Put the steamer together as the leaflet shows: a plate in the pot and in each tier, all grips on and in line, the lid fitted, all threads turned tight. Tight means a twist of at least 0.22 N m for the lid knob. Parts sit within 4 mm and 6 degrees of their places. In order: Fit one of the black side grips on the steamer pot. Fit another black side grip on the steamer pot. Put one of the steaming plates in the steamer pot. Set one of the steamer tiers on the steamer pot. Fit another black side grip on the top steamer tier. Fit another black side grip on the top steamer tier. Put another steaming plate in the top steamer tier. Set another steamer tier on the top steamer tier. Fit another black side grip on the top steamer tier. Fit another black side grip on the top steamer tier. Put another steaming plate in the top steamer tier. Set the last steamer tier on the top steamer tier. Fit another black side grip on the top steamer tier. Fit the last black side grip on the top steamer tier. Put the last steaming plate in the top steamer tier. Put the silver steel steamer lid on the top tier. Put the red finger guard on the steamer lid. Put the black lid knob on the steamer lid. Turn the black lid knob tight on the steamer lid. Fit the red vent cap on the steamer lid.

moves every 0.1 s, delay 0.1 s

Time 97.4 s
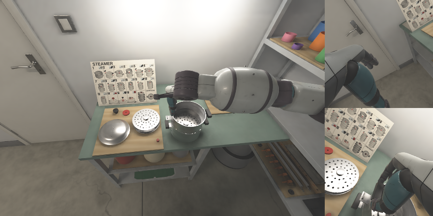C547 R511623364500600500490500599029t521523653i522590655m509556578e628568316 L321606306500600500514500401119t521514652i530370654m506370654e338561168 E492547

hold
hold
R493503496
R486507493500501500500
R486514494
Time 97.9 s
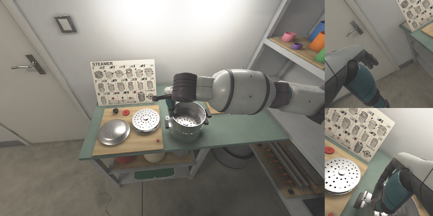C547 R507625363500600500491500600029t521523653i522590655m509556578e625570317 L321606307500600500514500401119t521514652i530370654m506370654e338561168 E492547

R492518497
R498517499
R500511499
R500508499
R500507499
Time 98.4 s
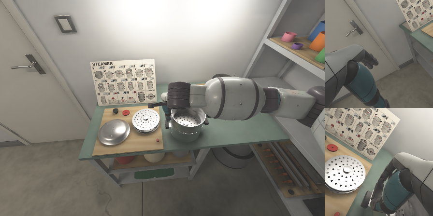C547 R506632362500600500491500600029t521523653i522590655m509556578e623574317 L321606307500600500514500401119t521514652i530370654m506370654e338561168 E492547

R499504500e500499500
Re500497501
hold
hold
R501503500
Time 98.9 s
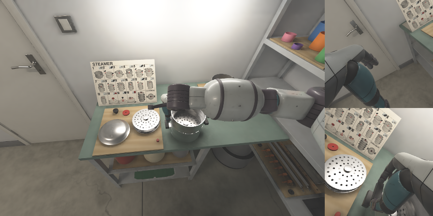C547 R506633362500600500491500600029t521523653i522590655m509556578e623574317 L321606307500600500514500401119t521514652i530370654m506370654e338561168 E492547

R500506500
R500507500
R500506500
hold
R500504500
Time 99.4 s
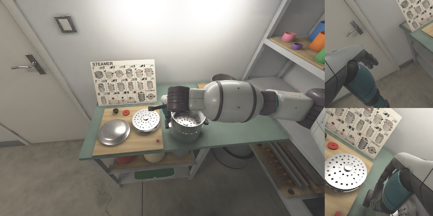C547 R506635362500600500491500600029t521524653i522590655m509556578e623575317 L321606307500600500514500401119t521514652i530370654m506370654e338561168 E492547

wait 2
R500501500t503525494
R500500500t502519496i502482496
Rt501506499i501494499
R500500500t500499500i500501500
hold
Rt500499500
Ri499500500
Rt500497500i500502500
Rt500494500i499507500m500499504
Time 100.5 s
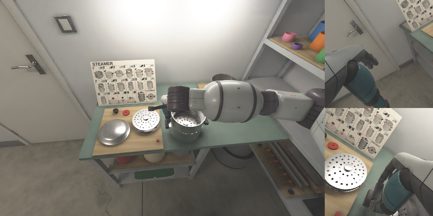C547 R506635362500600500491500600034t521520653i522593655m509556578e623575317 L321606307500600500514500401119t521514652i530370654m506370654e338561168 E492547

Rt501493500i500508500m500498509
Rt500497500i500505500m500498509
Rm500500508
Rt500501500m500500506
hold
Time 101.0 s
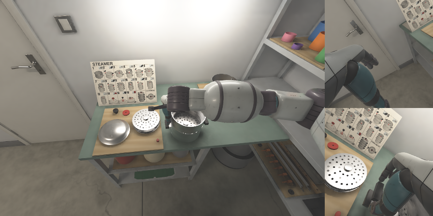C547 R506635362500600500491500600041t521516653i521600655m509554591e623575317 L321606307500600500514500401119t521514652i530370654m506370654e338561168 E492547

hold
R500487500
R500474500
R500468500e501483505
R500474500
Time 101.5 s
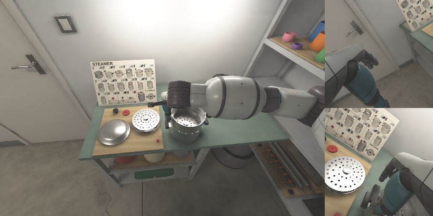C547 R506626362500600500491500600040t521516653i521600655m509554592e624572318 L321606307500600500514500401119t521514652i530370654m506370654e338561168 E492547

R500484500
hold
hold
hold
Rt500499500i500502500m500500501
Rt500493501i502509501m499502514
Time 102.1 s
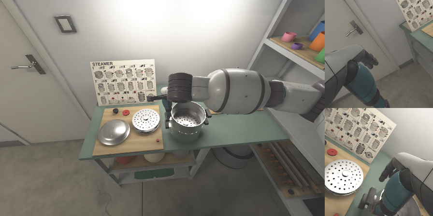C547 R506622362500600500491500600040t521516653i521600655m509554593e623569319 L321606307500600500514500401119t521514652i530370654m506370654e338561168 E492547

Rt500483501i505520501m498512538
Rt500478500i508520500m499547555
Rt500479498i509515499m501571544
Rt500487498i507511498m502551521
Rm502529501
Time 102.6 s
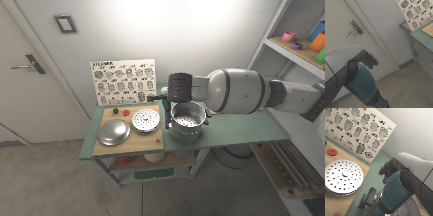C547 R506622362500600500491500600113t521488653i532627655m508618656e623569319 L321606307500600500514500401119t521514652i530370654m506370654e338561168 E492547

Rm501512499
hold
hold
hold
hold
R491505505500498500500t500508502i500497501m500497500
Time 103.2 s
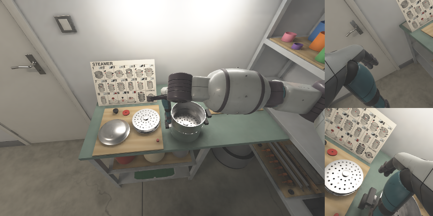C547 R506622362500600500491500600119t521487652i533629654m509630655e623569319 L321606307500600500514500401119t521514652i530370654m506370654e338561168 E492547

R480511510500495500500t500511502i500494501m500494500
R468518515500492500500t500513501i500491501m500491500
R461522518500490500500t500511500i500490500m500490500e472510515
R458525519500489501500t500509500i500490500m500489500e469510516
R458525520500489501500t500509500i500490500m500489500e468511515
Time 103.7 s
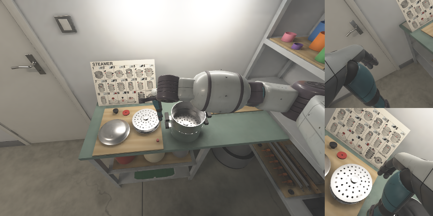C547 R491631370501600500477500597091t522504654i533615655m509617655e611574325 L321606307500600500514500401119t521514652i530370654m506370654e338561168 E492547

R460527518500489501500t500510500i501490500m500489500e469513512
R464526517501490501500t500510500i501491500m500490500e471512509
R475525512501492501500t500509500i500491500m500490500e480512505
R486522506501495501500t500508500i500490500m500490500e490511501
R495513502t500508500i500489500m500489500
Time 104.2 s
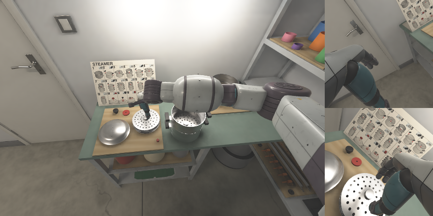C547 R475645377501600500462501592058t522520654i534598655m509598655e599579330 L321606306500600500514500401119t521514652i530370654m506370654e339561168 E492547

R499504500t500501499i500499499m500498499
Rt500509499i499496499m500495499
Rt500499500i500497500m500498500
Rt499500500i500499500m500499500
R500502500t500509498i500495499m500495499
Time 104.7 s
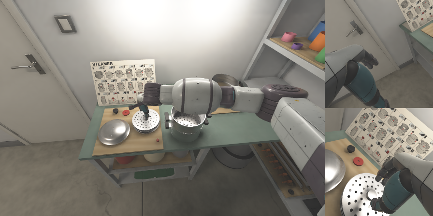C547 R475645377500600500462500592049t521523653i534593655m509593654e599580330 L321606307500600500514500401119t521514652i530370654m506370654e338561168 E492547

R500509500t500501500i500499500m500499500
R500517500
R500522499t500495501m500502501
R500521500
R500516500
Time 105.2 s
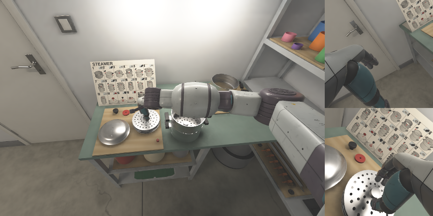C547 R475653377500600500462500592047t521524653i534592655m509592654e598585328 L321606306500600500514500401119t521514652i530370654m506370654e338561168 E492547

R500511500e499502499
R500505500
hold
hold
Rt500502500i500498500m500498500
Rt500506500i500495500m500495500
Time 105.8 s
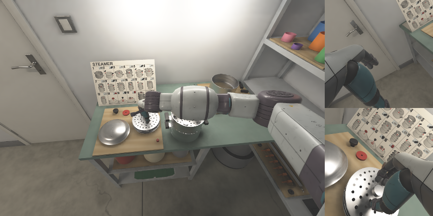C547 R475656377500600500462500592047t521524653i534592655m509592654e597585328 L321606307500600500514500401119t521514652i530370654m506370654e338561168 E492547

hold
Rt500505500i500495500m500495500
Rt500504500i500495500m500495500
Rt500504500i500495500m500495500
Rt500505500i500495500m500495500
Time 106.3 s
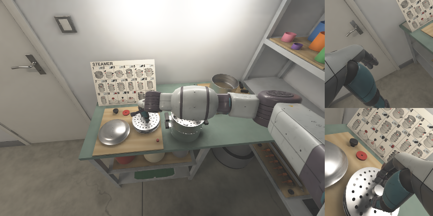C547 R475656377500600500462500592034t521529653i534584655m509584654e597585328 L321606307500600500514500401119t521514652i530370654m506370654e338561168 E492547

Rt500505500i500495500m500495500
Rt500505500i500495500m500500499
Rt500505500i500494500m500501500
Rt500506500i500499500
Rt500505499i499497499m500498500
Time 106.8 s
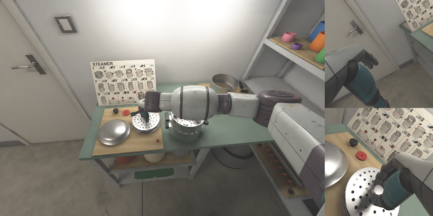C547 R475656377500600500462500592025t521535654i534580655m509582655e597585328 L321606307500600500514500401119t521514652i530370654m506370654e338561168 E492547

Rt501513496i499492497m500494498
Rt502521493i498487496m499490496
Rt503523493i498486496m499490496
Rt503523493m499490496
hold
hold
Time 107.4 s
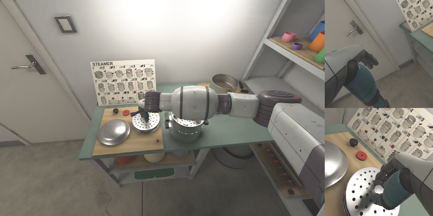C547 R475656377500600500462500592021t521537653i534577655m508580654e597585328 L321606307500600500514500401119t521514652i530370654m506370654e338561168 E492547

R500489500
R501474500
R500457501e504479507
R502449500e505474508
R506445498e509472506
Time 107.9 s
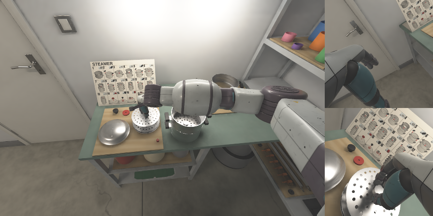C547 R475641377500600500462499592021t521537653i534577655m508580654e599578330 L321606306500600500514500401119t521514652i530370654m506370654e338561168 E492547

R514447497e516473501
R527456494e527475494
R539466492e537479487
R548478490e545484480
R552487489e548487474
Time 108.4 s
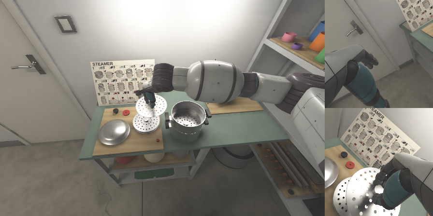C547 R490621374500600501462499592021t521537653i534577655m508580654e614567326 L321606306500600500514500401119t521514652i530370654m506370654e338561168 E492547

R554493489e549489469
R554495489e548489466
R553496488e546489464
R553496488e545488461
R553497489e542487459
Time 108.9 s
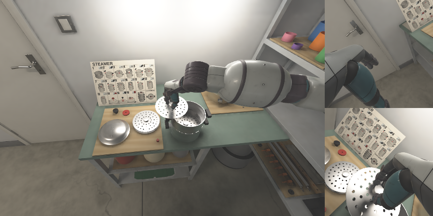C547 R517618368500600501462499592021t521537653i534577655m508580654e638562308 L321606306500600500514500401119t521514652i530370654m506370654e338561168 E492547

R551500490e538488459
R539506492e529492467
R524510495
R510508498
hold
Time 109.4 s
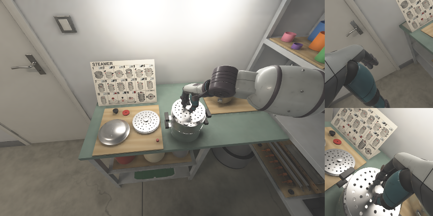C547 R534621364500600500462500592021t521537653i534577655m508580654e651558293 L321606307500600500514500401119t521514652i530370654m506370654e338561168 E492547

hold
R500500500
hold
hold
hold
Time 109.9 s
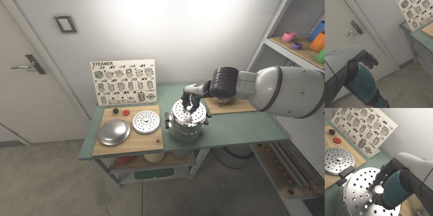C547 R535621364500600500462500592021t521537653i534577655m508580654e651558293 L321606306500600500514500401119t521514652i530370654m506370654e338561168 E492547

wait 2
R500506500500500501500
R500511500500500502500
R501513500
R500509500
R500508499
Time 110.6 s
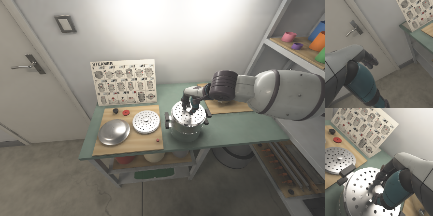C547 R535625364498600500462499592021t521537653i534577655m508580654e651560293 L321606306500600500514500401119t521514652i530370654m506370654e338561168 E492547

R500507499
R500504500
hold
Ri498487496m501491497
hold
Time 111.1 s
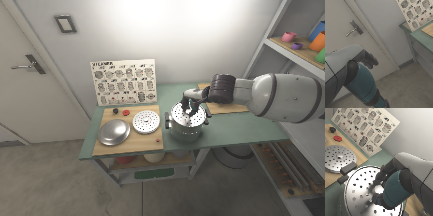C547 R534628364498600500462499592021t521537653i534577655m508580654e651561293 L321606306500600500514500401119t521514652i530370654m506370654e338561168 E492547

R500501500
R500508500
R500517500
R500523500
R500524500
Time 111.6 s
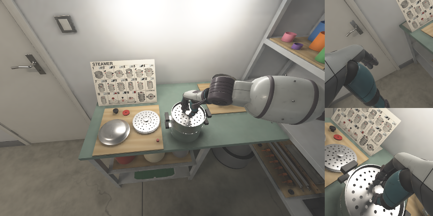C547 R535633364498600500462499592021t521537653i535577655m509581654e650564293 L321606307500600500514500401119t521514652i530370654m506370654e338561168 E492547

R500520500e498505501
R500516499
R500510500
R500509500
R500504500
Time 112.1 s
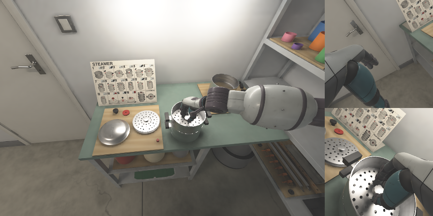C547 R535642364498600500462499592021t521537653i535577655m509581654e650566293 L321606306500600500514500401119t521514652i530370654m506370654e338561168 E492547

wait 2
R500500500
Rt502517495i497490496m500493497
Rt501506499i499497499m500497499
Rt500499500i500501500m500501500
hold
Rt500499500m500501500
Ri500501500
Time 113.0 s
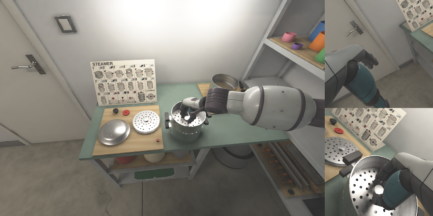C547 R535642364498600500462499592025t521535653i535579655m509583655e650566293 L321606307500600500514500401119t521514652i530370654m506370654e338561168 E492547

Rt500497500i500503500m500503500
Rt500493500i500509500m500507500
Rt501489500i499511500m500509500
Rt501490500i499507500m500505500
Rt501493500m500501500
Rm500498500
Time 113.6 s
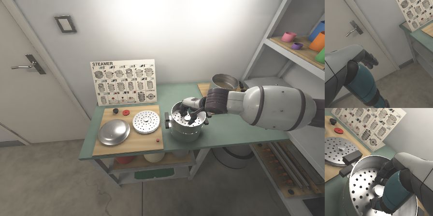C547 R535642364498600500462499592046t522524653i534590655m509591655e650566293 L321606307500600500514500401119t521514652i530370654m506370654e338561168 E492547

Ri500499500
hold
Rt500501500
hold
Rt500502500
R500498500t500503500
R500486500
R500473500
R500461500
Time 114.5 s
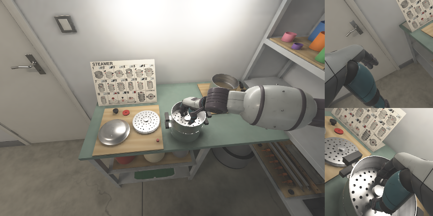C547 R535638364498600500462499592043t522526653i534589655m509589654e650564292 L321606306500600500514500401119t521514652i530370654m506370654e338561168 E492547

R502458501t499501500i500497500m500498500e505481499
R515463509501498501500t499505500i500494500m500495500
R529473518503497501500i500494500m500495500
R541485525505497502500t500505500i500495500m500495500
R546492529506496503500t500504500m500496500
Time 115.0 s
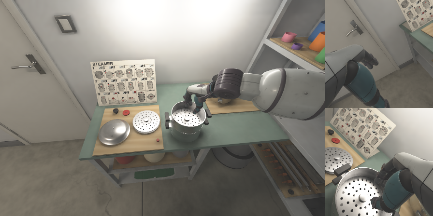C547 R542621369497600503459496591033t521530653i534583655m509584654e656556286 L321606307500600500514500401119t521514652i530370654m506370654e339561168 E492547

R549497531506496504500t500501500m500499500
R549499531507496503500t500505499i500497499m500497499
R549500531507496503500t500501500i500500499m500499500
R548500531506496503500t500502500i500499500
R549499531506497504500i500502500e507490486
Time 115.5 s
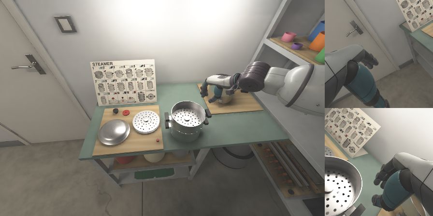C547 R567620385491599514453484587025t521534653i534580654m509581654e663552273 L321606307500600500514500401119t521514652i530370654m506370654e338561168 E492547

R548499531507497504500e506492488
R549499531507497503500i500501500
R548500531506496503500
R549500531506496503500
R549500531506496504500
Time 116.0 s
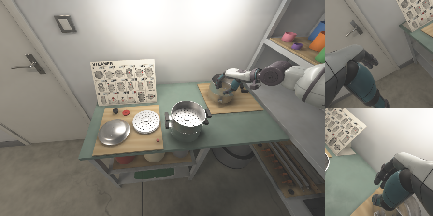C547 R591619401484596523449472581026t521535653i534581654m509581654e665551270 L321606306500600500514500401119t521514652i530370654m506370654e338561168 E492547

R549500531506497504500
R549500531506497504500
R548503530506496503500
R545506529506496503500e490517516
R533511522505497503500
